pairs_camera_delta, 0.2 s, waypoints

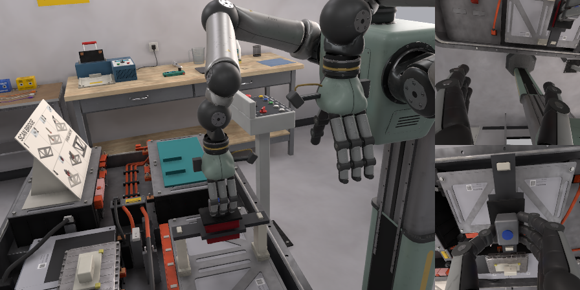R 6 144 926, 5 91 41, 22 39 -89, 33, tips 0 -26 144, 23 25 146, 0 25 146, -23 25 147. L 213 15 684, 6 91 42, -22 -40 89, 126, tips 0 76 145, 23 -74 147, 0 -74 147, -23 -74 147. Base. Camera 741, -6 -91 -41

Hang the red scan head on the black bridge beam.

R: position x=+1 y=+11 z=+5 rotation rx=-0.1 ry=+0.0 rz=+0.1 grip=-15 thumb thumb_x=+0 thumb_y=+16 thumb_z=-5 index index_x=+0 index_y=-10 index_z=-3 middle middle_x=+0 middle_y=-9 middle_z=-2 ring ring_x=+0 ring_y=-9 ring_z=-2 | L: position x=+0 y=+0 z=+0 | base forward=+0 left=+0 turn_left=+0.0
